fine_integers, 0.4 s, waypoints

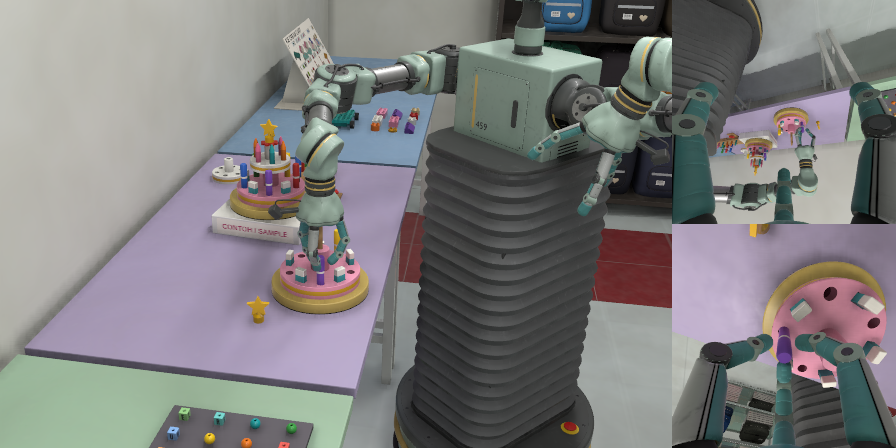R 595 2 108, 0 0 -100, -79 -61 0, 29, tips 0 -22 146, 19 11 146, -19 11 146. L 323 380 341, 17 -39 -91, 61 76 -22, 142, tips 0 82 147, 71 -41 147, -71 -41 147. Base. Camera 1384 1116 831, -54 -73 -43, -80 59 1
59486,206,10788,-28126,13899,-1,2859,0,-2246,14644,1919,1134,14628,-1912,1117,14606,32334,38030,34131,8820,26722,-4715,14210,0,8201,14657,7109,-4105,14653,-7107,-4106,14653,0,0,0

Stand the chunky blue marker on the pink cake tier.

58483,-2580,18601,-28048,14086,4,3221,0,-2375,14645,2123,1236,14628,-2115,1219,14606,32342,38038,34128,8821,26720,-4720,14210,0,8201,14657,7109,-4104,14653,-7108,-4107,14653,0,-2,-2
